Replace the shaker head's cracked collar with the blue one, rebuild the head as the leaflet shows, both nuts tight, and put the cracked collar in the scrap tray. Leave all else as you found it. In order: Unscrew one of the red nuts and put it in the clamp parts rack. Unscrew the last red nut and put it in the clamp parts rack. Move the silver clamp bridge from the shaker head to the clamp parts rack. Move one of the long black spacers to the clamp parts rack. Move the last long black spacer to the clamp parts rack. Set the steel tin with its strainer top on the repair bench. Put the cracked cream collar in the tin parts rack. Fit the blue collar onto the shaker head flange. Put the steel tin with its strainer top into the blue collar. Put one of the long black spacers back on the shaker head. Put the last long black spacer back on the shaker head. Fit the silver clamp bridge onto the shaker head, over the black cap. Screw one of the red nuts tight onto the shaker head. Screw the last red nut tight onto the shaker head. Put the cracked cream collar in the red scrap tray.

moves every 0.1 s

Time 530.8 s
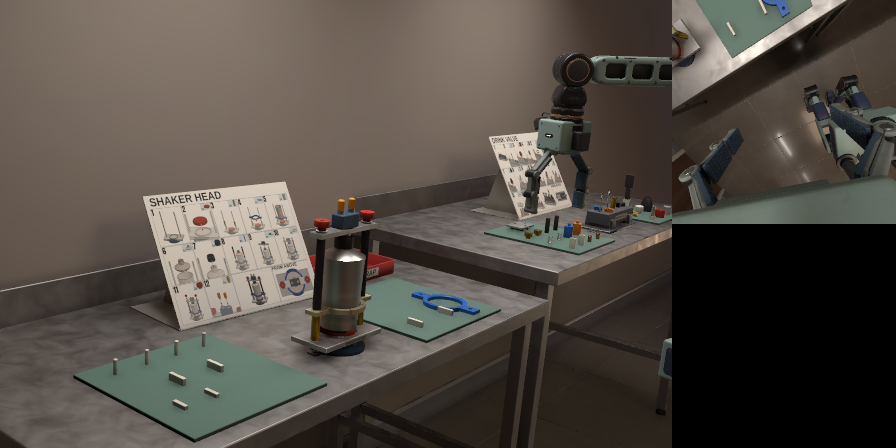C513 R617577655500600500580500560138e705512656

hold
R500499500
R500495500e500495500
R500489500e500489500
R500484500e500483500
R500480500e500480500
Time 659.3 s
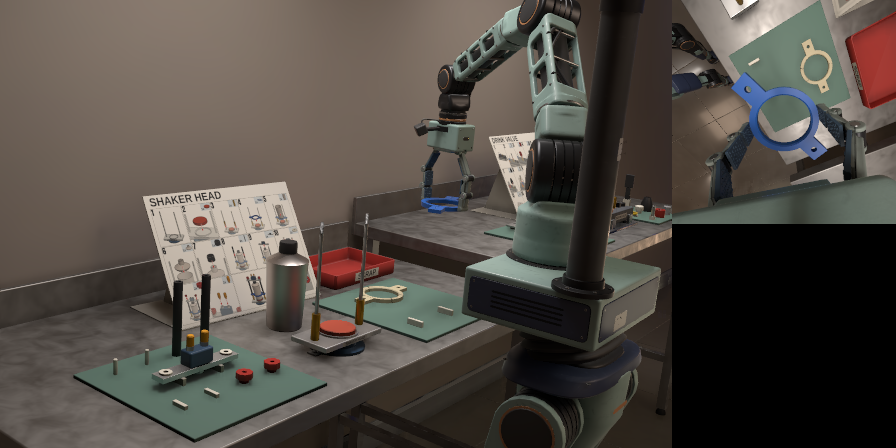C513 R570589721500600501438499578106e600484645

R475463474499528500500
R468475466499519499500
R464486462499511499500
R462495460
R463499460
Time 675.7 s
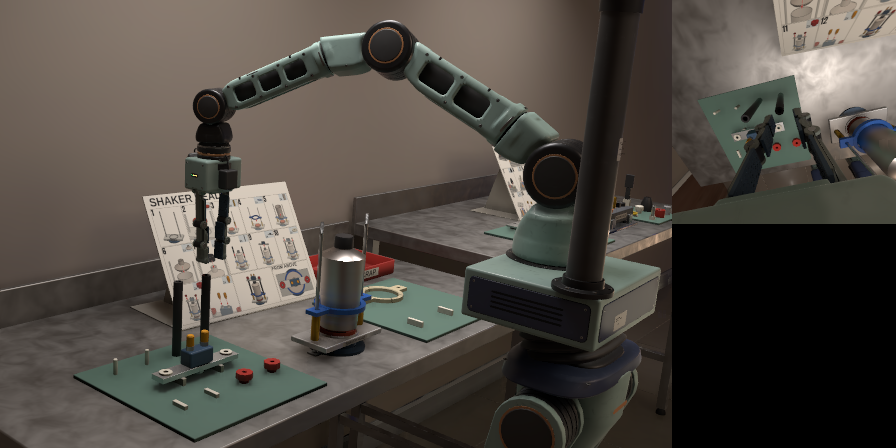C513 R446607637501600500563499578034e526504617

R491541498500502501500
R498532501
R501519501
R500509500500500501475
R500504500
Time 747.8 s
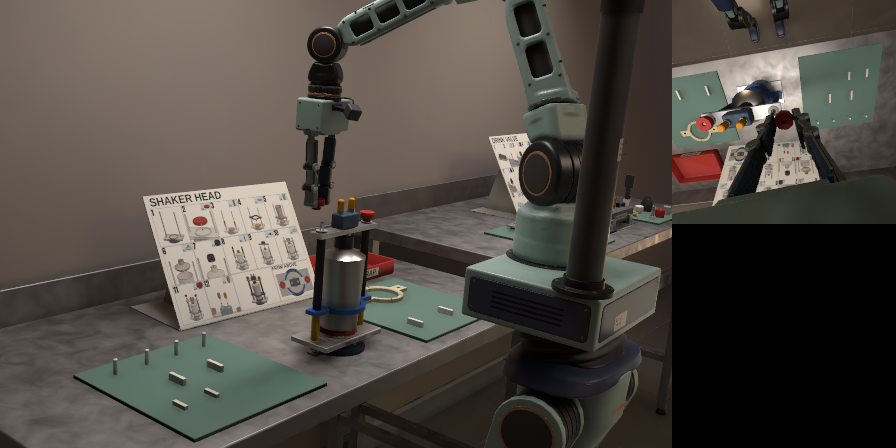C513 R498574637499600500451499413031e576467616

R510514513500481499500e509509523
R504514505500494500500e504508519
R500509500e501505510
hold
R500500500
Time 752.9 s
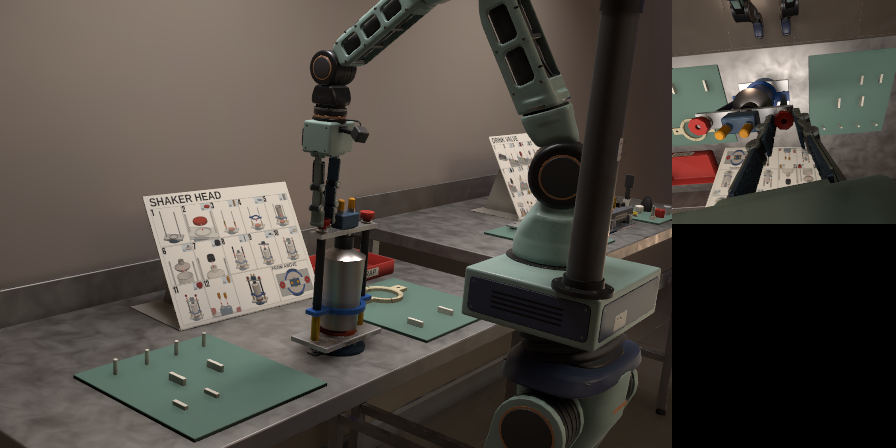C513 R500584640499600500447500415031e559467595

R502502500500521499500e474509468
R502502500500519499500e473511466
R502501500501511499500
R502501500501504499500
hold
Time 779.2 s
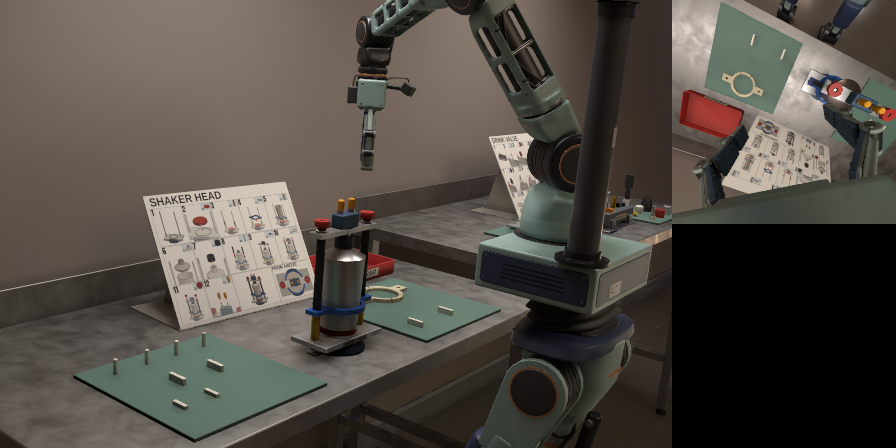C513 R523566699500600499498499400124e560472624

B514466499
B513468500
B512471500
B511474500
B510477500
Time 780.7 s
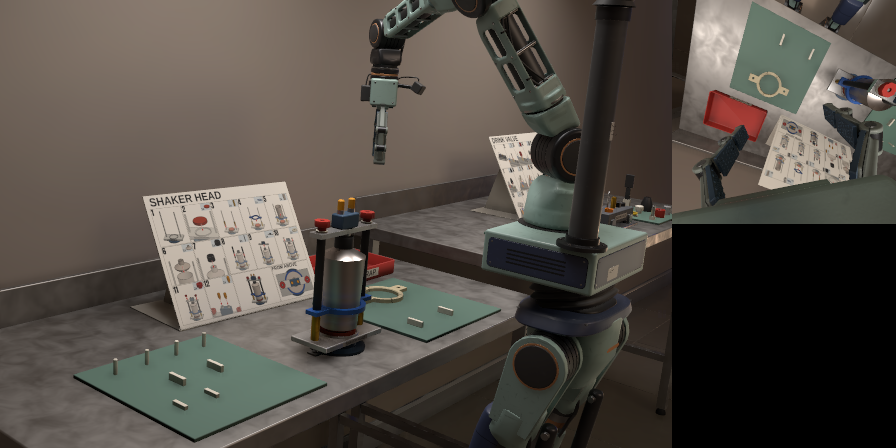C513 R530566724500600500498500400124e567473649

R508533511
R510543514
R512549516
R512550516
R511550515
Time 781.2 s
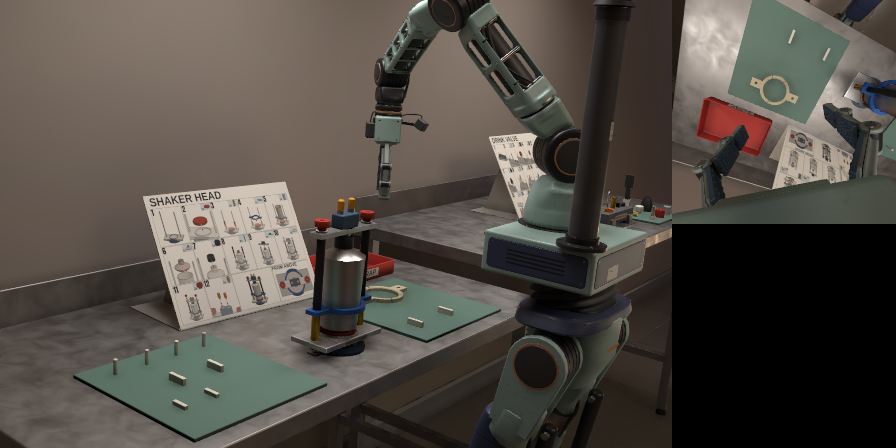C513 R535588731501600499498499400124e558480659

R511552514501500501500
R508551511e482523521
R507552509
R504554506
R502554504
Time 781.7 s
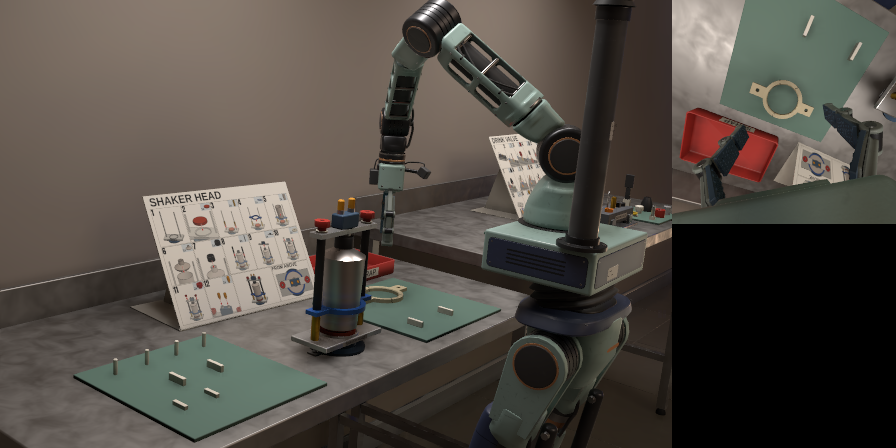C513 R539616738500600499498499400124e548494671

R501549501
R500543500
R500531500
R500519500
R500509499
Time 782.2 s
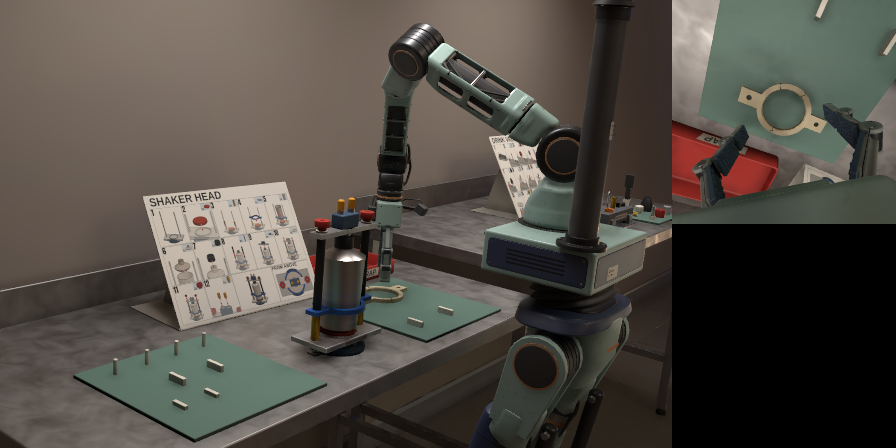C513 R540640738500600499498499400124e543505680

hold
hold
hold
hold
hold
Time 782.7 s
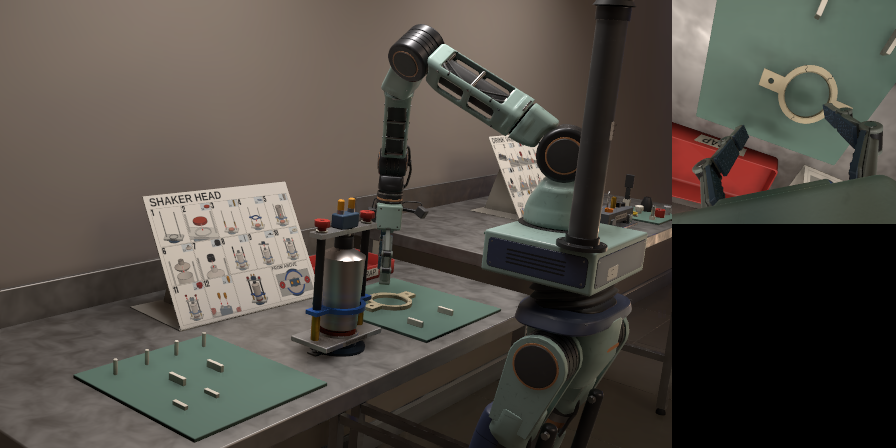C513 R540640738500600500498500400124e543505680

hold
hold
hold
R502500492500501500500
R505500483
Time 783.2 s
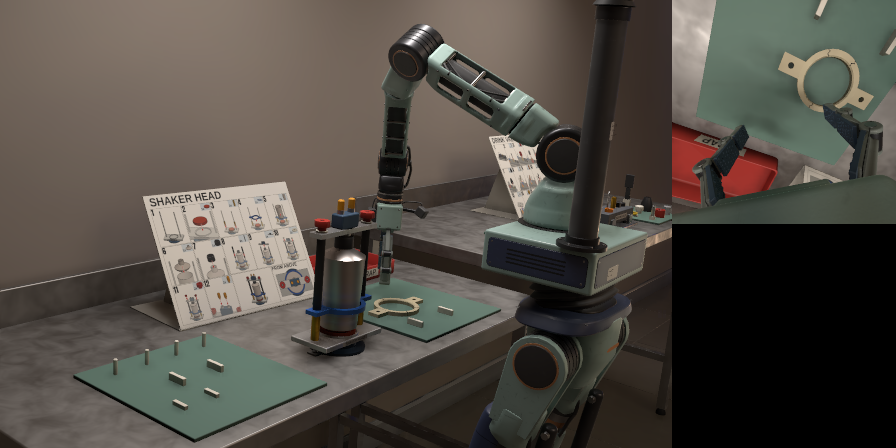C513 R540640737500600500497500400124e543504679

R509499472
R511499467
R508500473e502490486
R505500483
R502500492
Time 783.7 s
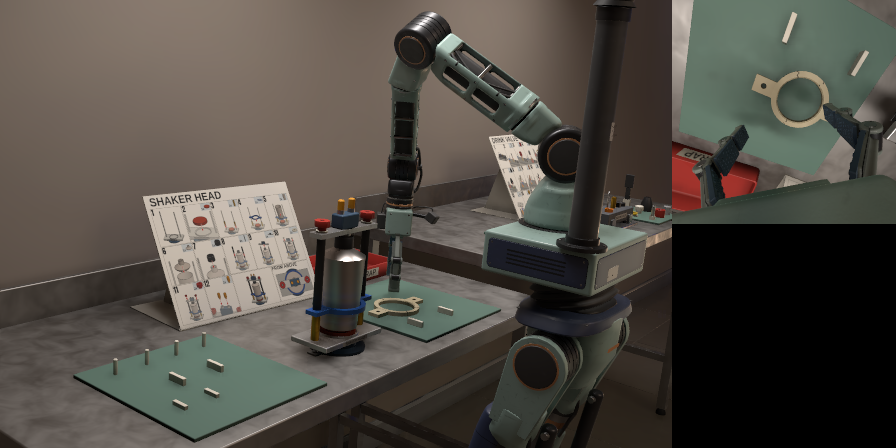C513 R545640723500600500497500400124e545498673

R501500498
hold
hold
hold
R503500491500501500500
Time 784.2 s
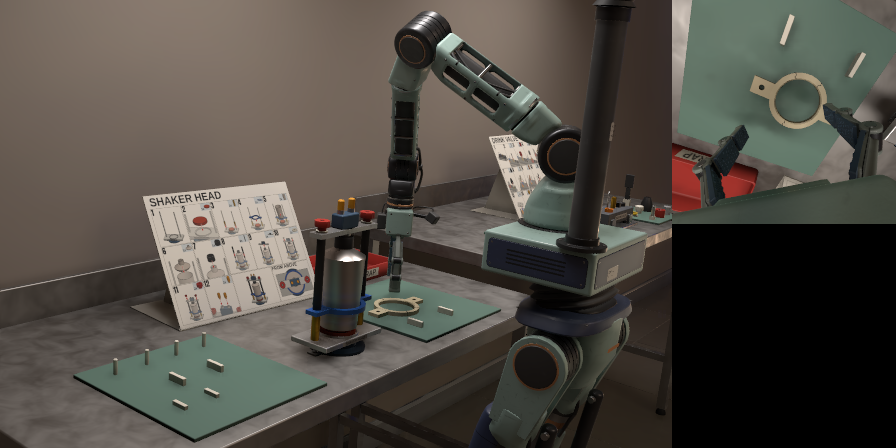C513 R545640723500600500497500400124e545498673

R505500483
R505500482
R505501485
R503500492500501500500
hold
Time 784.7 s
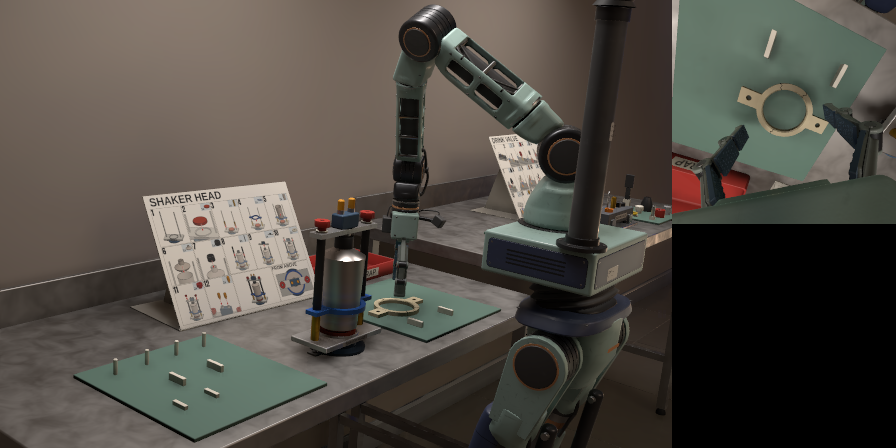C513 R548640716500600500496500400124e547495670

hold
R500501500
hold
hold
hold
R500508500
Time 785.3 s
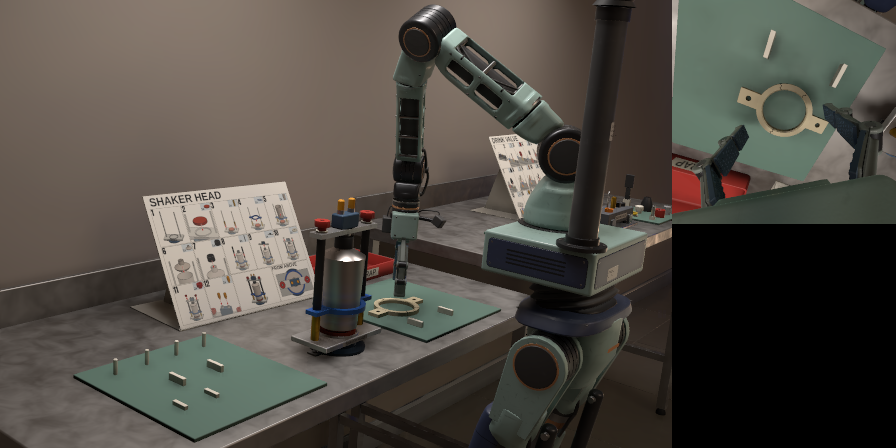C513 R548640715500600500495500400124e547495670

R500516499
R500522500
R499523500
R499517500
R500509500
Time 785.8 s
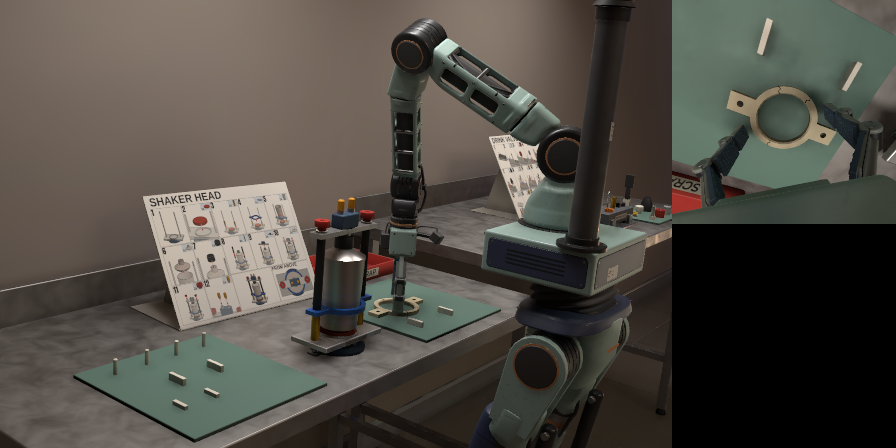C513 R548650715500600500495500400124e544502676

R500503500
hold
hold
R500500500500500500476
hold
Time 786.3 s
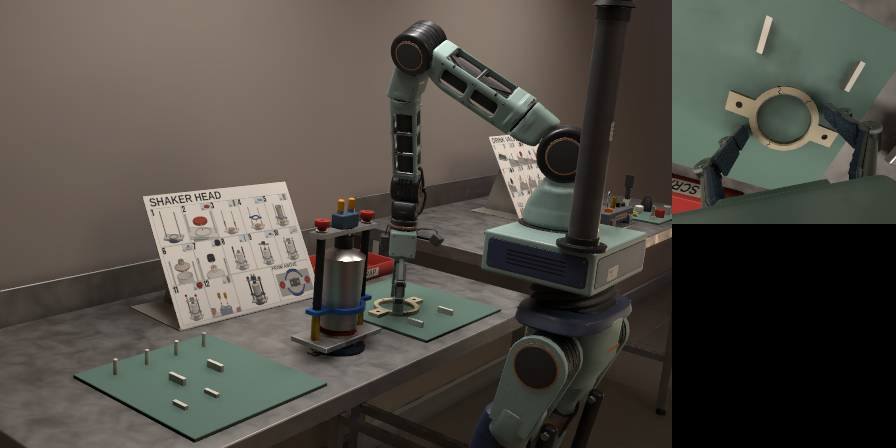C513 R548651715500600500495500400120e544502677

R500501500
hold
hold
hold
R500501500500500500492
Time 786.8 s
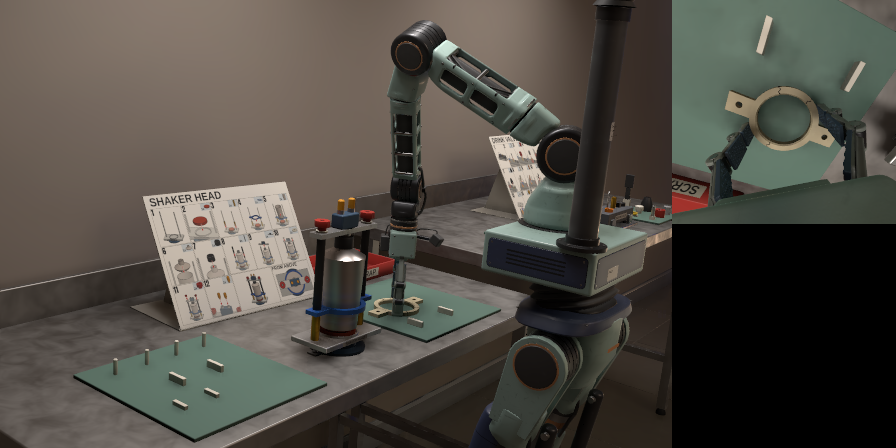C513 R548651715500600500495500400107e544502677

hold
hold
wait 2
R500491500
R500480501
R498467505
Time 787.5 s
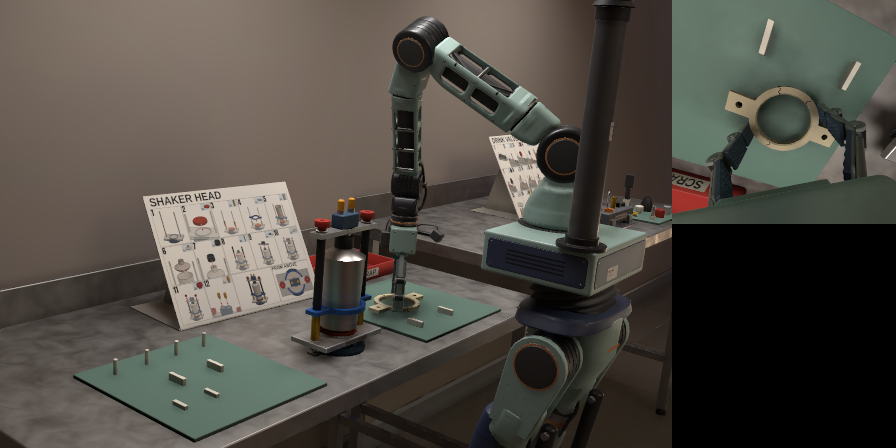C513 R548649716500600500495500400106e545499675

R495462512
R488472527500499499500
R482487542e491514504
R479497550e488524515
R479500551e491525522
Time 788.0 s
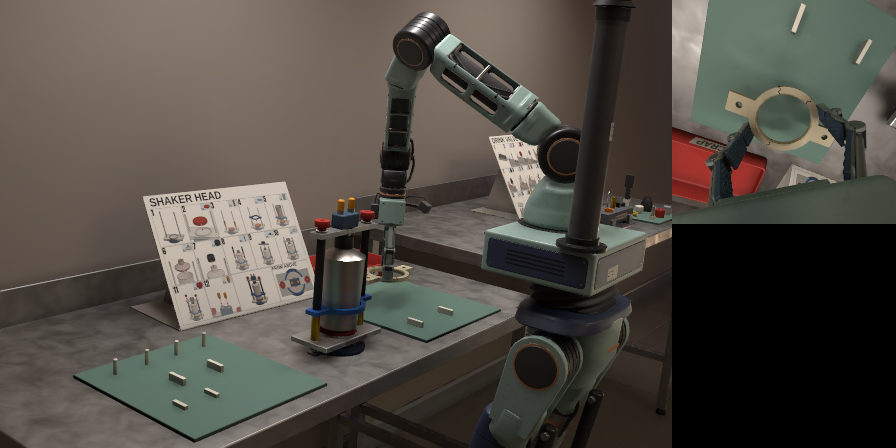C513 R540635732501600499496499400106e544500674

R479500550e494525525
R479501550e496527527
R478501551e498528528
R479500551501499501500e501530530
R478500552
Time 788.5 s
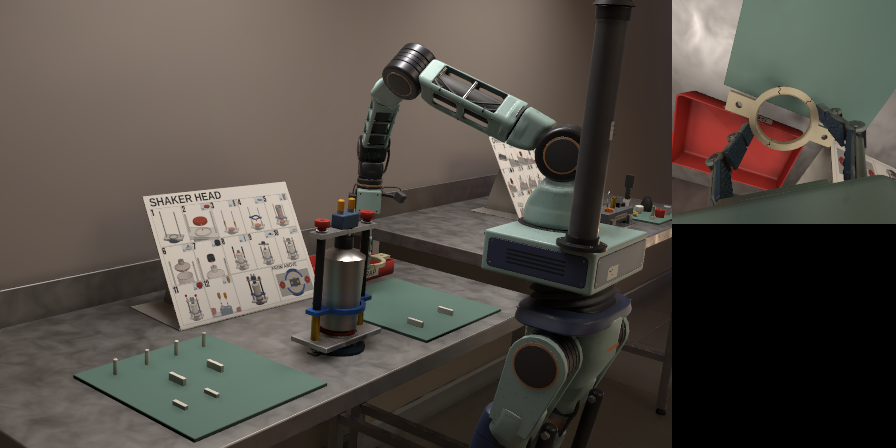C513 R527635759501600499497499400106e542517689

R478501550
R478502551
R480506548
R486518535
R491530520501499502500
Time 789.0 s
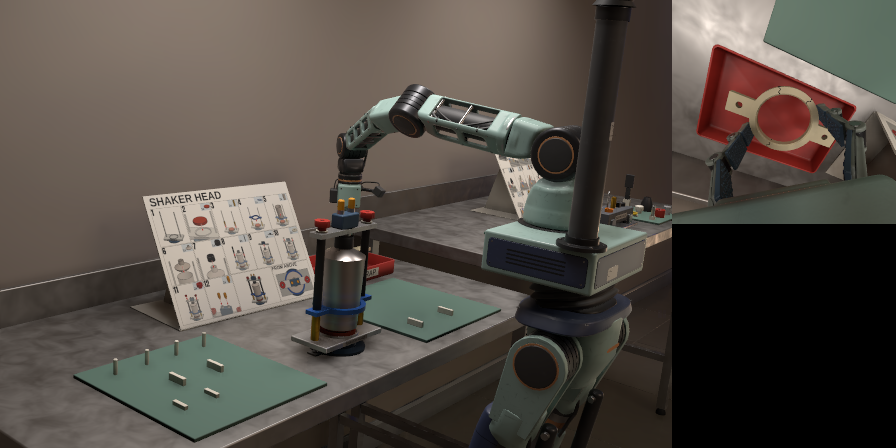C513 R517639783502600499497499400106e549539709

R495533509
R498528503
R499519500
R499510500
R500505500
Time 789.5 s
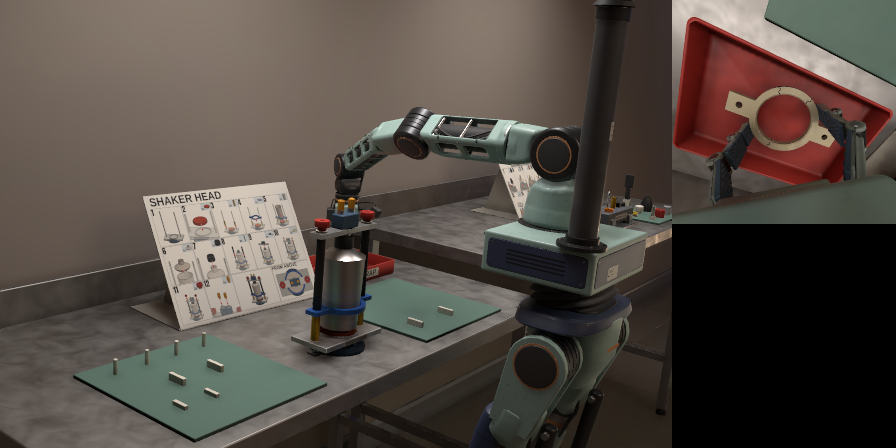C513 R515652786500600500498500400106e552550713

hold
hold
R500502500500500500514
hold
hold
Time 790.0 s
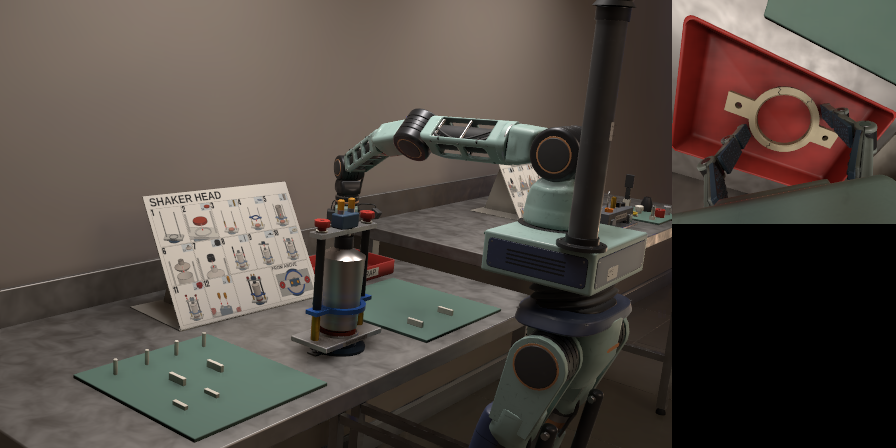C513 R515653786500600500498500400121e552550713

R500499500
R500495500
R500487500
R500474500
R500460500
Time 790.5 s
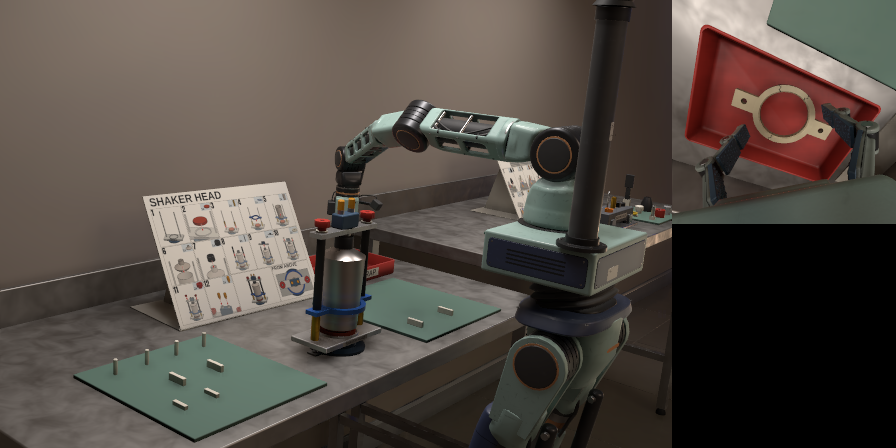C513 R515645786500600500498500400121e551545712

R502452497e492467488
R505450491e491461483
R509453484500500499504
R514456478
R516461476
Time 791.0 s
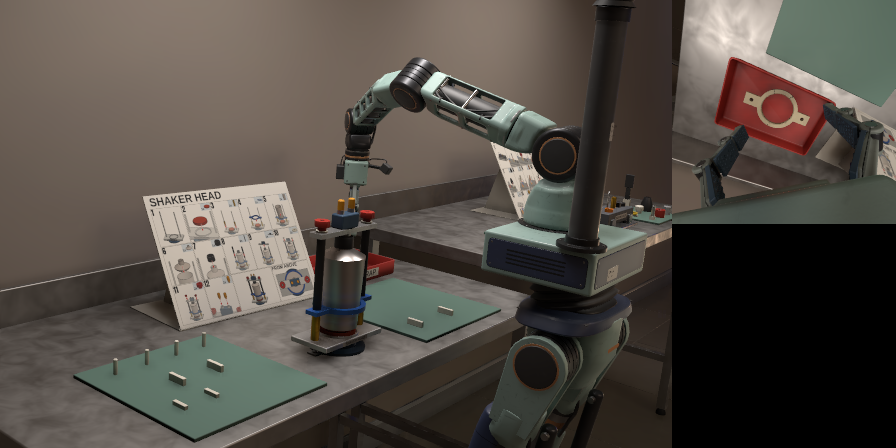C513 R520619778499600501498501400125e547522701

R516466476
R513475480
R509484486
R505492493
R502497498
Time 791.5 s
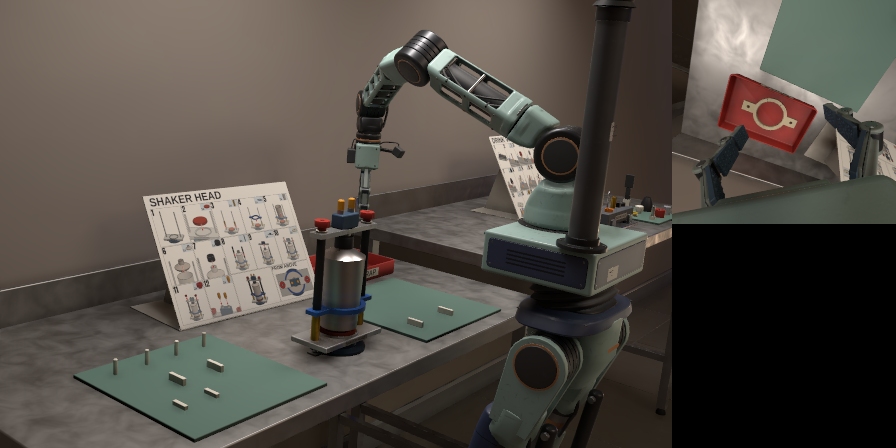C513 R526609771500600501498501400125e547508691

hold
hold
hold
hold
hold
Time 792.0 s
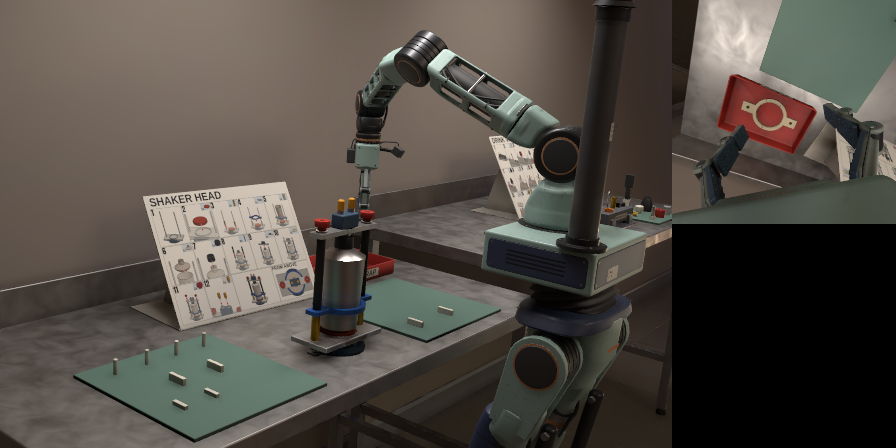C513 R526609770500600500498500400125e547508691

hold
hold
hold
hold
hold
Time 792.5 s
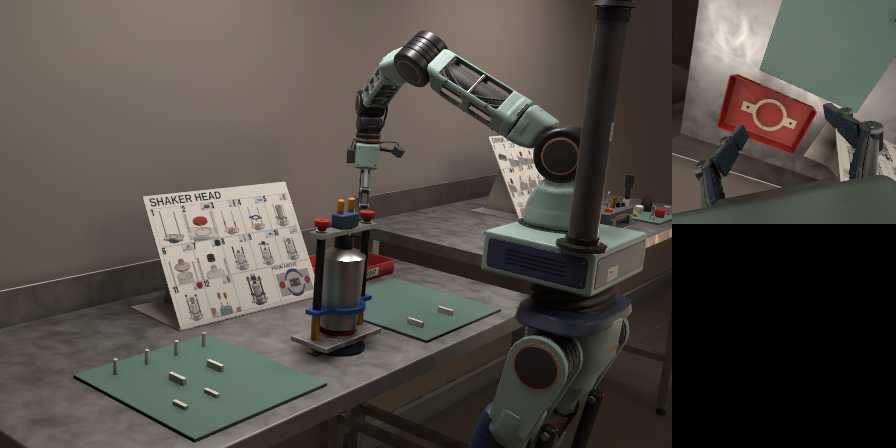C513 R526609771500600500498500400125e547508691

done
